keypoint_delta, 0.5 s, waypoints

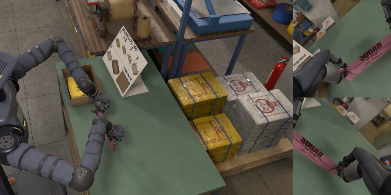R -30 1311 950, -8 100 -1, 86 8 50, 0, tips 15 33 124, 23 48 125, 4 47 125, -10 43 56, -22 42 51. L -112 1309 1140, -7 100 -6, -95 -8 -29, 0, tips 17 -36 124, 27 -48 125, 8 -47 124, -10 -43 56, -22 -42 51. Base. Camera 2270, 8 72 69, 99 -11 0

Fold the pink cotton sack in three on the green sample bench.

R418486468457487484464496486t502524491i496489495m500491494r500500500l501499501 L425485472462490486461497484t500478492i493512495m497509495r500500500l501501501 B500500500
